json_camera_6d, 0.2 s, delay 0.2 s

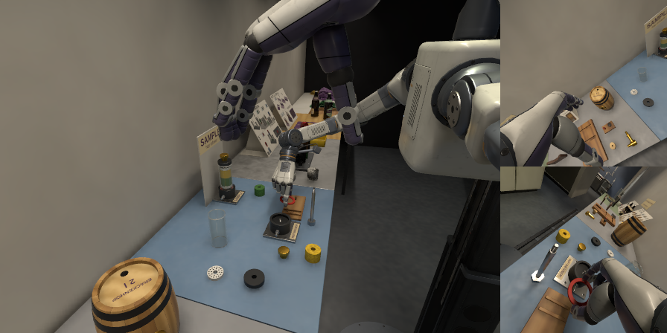R 140 118 962, 4 91 42, -33 41 -85, 34, tips 15 14 124, 15 82 126, 6 45 63, -10 42 56, -22 42 51. L 42 -39 262, 4 91 42, 94 11 -32, 96, tips 15 12 123, 21 -106 124, 4 -106 125, -13 -107 122, -28 -104 102. Base. Camera 608, -4 -91 -42
{"right": {"position": [0.140, 0.118, 0.962], "rotation": [0.942, 0.104, -0.319, -0.332, 0.410, -0.849], "gripper": 0.034, "thumb": [0.015, 0.014, 0.124], "index": [0.015, 0.082, 0.126], "middle": [0.006, 0.045, 0.063], "ring": [-0.010, 0.042, 0.056], "little": [-0.022, 0.042, 0.051]}, "left": {"position": [0.042, -0.039, 0.262], "rotation": [0.340, -0.405, 0.849, 0.940, 0.112, -0.323], "gripper": 0.096, "thumb": [0.015, 0.012, 0.123], "index": [0.021, -0.106, 0.124], "middle": [0.004, -0.106, 0.125], "ring": [-0.013, -0.107, 0.122], "little": [-0.028, -0.104, 0.102]}, "base": [0.000, 0.000, 0.000]}

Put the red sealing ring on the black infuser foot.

{"right": {"position": [0.116, 0.139, 0.925], "rotation": [0.942, 0.106, -0.318, -0.333, 0.409, -0.850], "gripper": 0.019, "thumb": [0.016, 0.023, 0.123], "index": [0.015, 0.073, 0.125], "middle": [0.006, 0.045, 0.063], "ring": [-0.010, 0.042, 0.056], "little": [-0.021, 0.041, 0.051]}, "left": {"position": [0.042, -0.039, 0.262], "rotation": [0.340, -0.406, 0.848, 0.940, 0.112, -0.322], "gripper": 0.096, "thumb": [0.015, 0.012, 0.123], "index": [0.021, -0.106, 0.124], "middle": [0.004, -0.106, 0.125], "ring": [-0.013, -0.107, 0.122], "little": [-0.028, -0.104, 0.102]}, "base": [0.000, 0.000, 0.000]}
